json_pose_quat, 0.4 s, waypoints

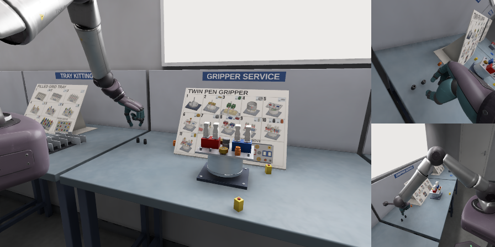R 598 266 103, 11 12 -99, 71 -70 0, 13, tips 15 27 125, 16 66 126, 6 43 74, -10 40 66, -21 39 60. Base. Camera 38 -441 311, 78 59 -23, 60 -80 1
{"arm": {"position": [0.598, 0.266, 0.103], "rotation": [0.034, -0.920, -0.384, -0.075], "gripper": 0.013, "thumb": [0.015, 0.027, 0.125], "index": [0.016, 0.066, 0.126], "middle": [0.006, 0.043, 0.074], "ring": [-0.010, 0.040, 0.066], "little": [-0.021, 0.039, 0.060]}, "base": [0.000, 0.000, 0.000]}

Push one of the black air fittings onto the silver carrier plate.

{"arm": {"position": [0.618, 0.287, 0.054], "rotation": [0.035, -0.919, -0.386, -0.078], "thumb": [0.015, 0.026, 0.125], "index": [0.015, 0.067, 0.126], "middle": [0.007, 0.043, 0.073], "ring": [-0.010, 0.040, 0.065]}}
